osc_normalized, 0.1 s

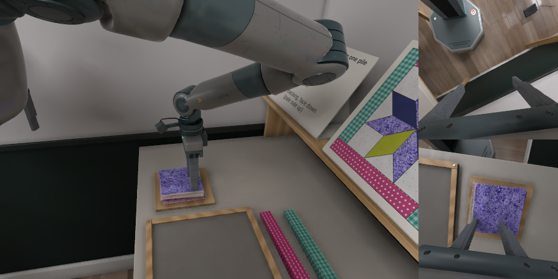R 441 -289 53, -3 -2 -100, 94 34 -4, 58. L 443 276 193, 0 0 -100, 0 100 0, 128. Base. Camera -222 -438 598, 85 13 -51, 15 -99 1

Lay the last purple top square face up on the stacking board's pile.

[-0.006, -0.002, -0.003, 0.003, -0.013, -0.001, 0.10, 0.000, 0.000, 0.000, 0.000, 0.000, 0.000, -1.00, 0.000, 0.000, 0.000]
